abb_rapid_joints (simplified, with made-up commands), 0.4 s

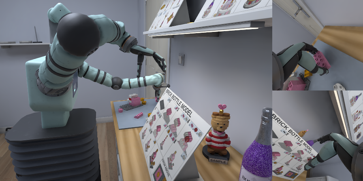R joints 121 87 -81 135 -148 123 -141, 413 -266 383, 16 -27 -95, 93 -27 23, 81, tips 13 -10 103, 18 89 104, 3 89 105. L joints 61 18 -13 50 34 -124 129, 638 298 63, 0 0 -100, -23 -97 0, 59, tips 13 -3 105, 17 -75 105, 3 -75 105. Torso joints 274. Base. Camera 228 -883 504, 19 94 -29, 98 -20 -2
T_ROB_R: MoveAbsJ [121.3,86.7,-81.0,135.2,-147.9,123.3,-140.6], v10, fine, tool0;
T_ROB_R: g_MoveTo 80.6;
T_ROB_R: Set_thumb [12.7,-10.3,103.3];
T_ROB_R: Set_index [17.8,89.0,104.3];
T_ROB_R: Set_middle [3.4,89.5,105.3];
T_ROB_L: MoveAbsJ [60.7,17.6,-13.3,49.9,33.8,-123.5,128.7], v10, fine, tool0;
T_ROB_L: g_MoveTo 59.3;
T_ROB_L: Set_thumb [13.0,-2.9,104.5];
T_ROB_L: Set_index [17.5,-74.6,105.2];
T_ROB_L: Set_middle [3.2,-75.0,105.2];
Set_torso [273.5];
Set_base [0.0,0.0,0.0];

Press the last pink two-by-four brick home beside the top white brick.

T_ROB_R: Set_thumb [12.6,-10.2,103.3];
T_ROB_L: MoveAbsJ [55.9,20.5,-9.0,70.0,39.6,-132.6,116.8], v300, fine, tool0;
T_ROB_L: g_MoveTo 44.3;
T_ROB_L: Set_thumb [13.1,-13.2,104.5];
T_ROB_L: Set_index [17.3,-68.6,105.3];
T_ROB_L: Set_middle [4.1,-69.9,104.5];
